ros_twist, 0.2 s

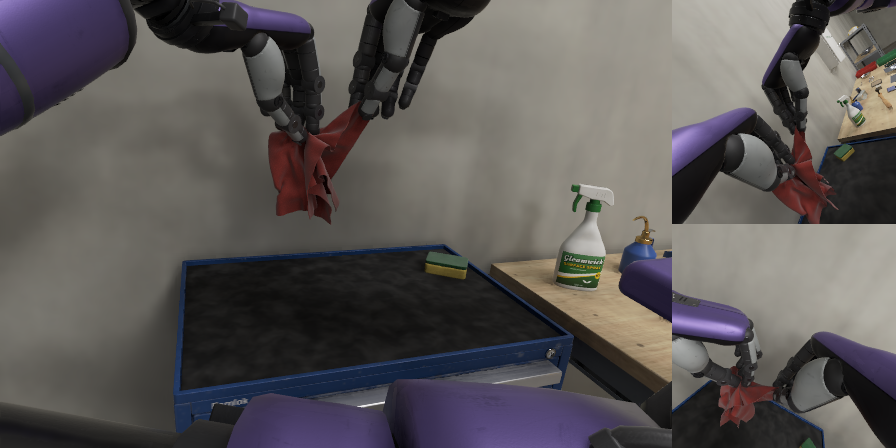R 731 271 391, 23 24 -94, 97 4 25, 0, tips 26 72 218, 37 93 221, 7 88 220, -22 88 213, -48 92 191. L 736 379 348, 33 -39 -86, -56 66 -51, 0, tips 26 -71 217, 37 -95 220, 7 -89 220, -22 -88 212, -49 -92 191. Camera 12 541 431, 90 -29 -32, -29 -96 5

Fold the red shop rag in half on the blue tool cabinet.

right_twist: {linear: {x: -0.009, y: 0.011, z: 0.087}, angular: {x: -0.58, y: 0.17, z: 0.27}}
right_gripper: {position: 0.000}
right_thumb: {thumb_x: 0.000, thumb_y: 0.000, thumb_z: 0.000}
right_index: {index_x: 0.000, index_y: 0.000, index_z: 0.000}
right_middle: {middle_x: 0.000, middle_y: 0.000, middle_z: 0.000}
right_ring: {ring_x: 0.000, ring_y: 0.000, ring_z: 0.000}
right_little: {little_x: 0.000, little_y: 0.000, little_z: 0.000}
left_twist: {linear: {x: -0.041, y: -0.022, z: 0.027}, angular: {x: 0.00, y: 0.00, z: 0.00}}
left_gripper: {position: 0.000}
left_thumb: {thumb_x: 0.000, thumb_y: 0.000, thumb_z: 0.000}
left_index: {index_x: 0.000, index_y: 0.000, index_z: 0.000}
left_middle: {middle_x: 0.000, middle_y: 0.000, middle_z: 0.000}
left_ring: {ring_x: 0.000, ring_y: 0.000, ring_z: 0.000}
left_little: {little_x: 0.000, little_y: 0.000, little_z: 0.000}
